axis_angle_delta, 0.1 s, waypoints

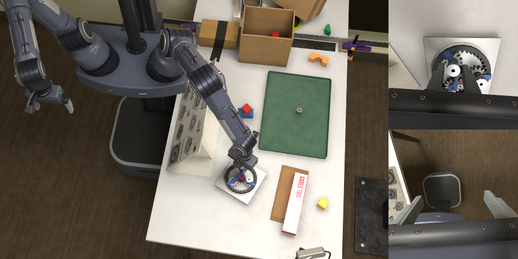R 409 -176 439, 0 0 -100, 0 -100 0, 110. L 403 491 70, -1 0 -100, 51 86 0, 30. Base. Camera 1100 454 1792, -44 -9 -90, -13 99 -4

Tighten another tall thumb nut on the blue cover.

right position: -0.1 0.0 0.0; rotation: 0.83 -0.56 -0.01 0.1
left position: 0.0 0.0 0.0; rotation: 0.01 0.00 1.00 27.1; gripper: 0.0
base: 0.0 0.0 0.0
